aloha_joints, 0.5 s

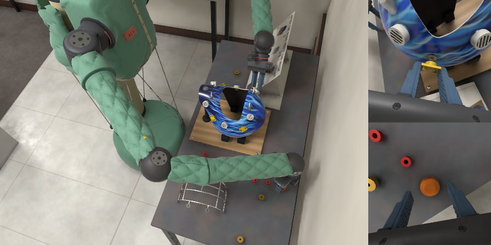R joints 78 35 -97 69 85 -73 55, 948 -274 760, 0 0 -100, 34 94 0, 58. L joints 84 51 -102 116 -86 34 -67, 702 71 899, 14 -69 -72, -79 36 -50, 29. Torso joints 670. Base. Camera 881 -822 2044, -30 44 -85, 90 43 -10
[1.470, 0.894, -1.780, 2.022, -1.494, 0.594, -1.176, 0.26, 1.361, 0.606, -1.685, 1.199, 1.487, -1.279, 0.965, 0.53, 0.670, 0.000, 0.000, 0.000]

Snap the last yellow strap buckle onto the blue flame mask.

[1.467, 0.872, -1.786, 2.028, -1.539, 0.583, -1.125, 0.00, 1.361, 0.606, -1.685, 1.199, 1.487, -1.278, 0.964, 0.53, 0.670, 0.000, 0.000, 0.001]
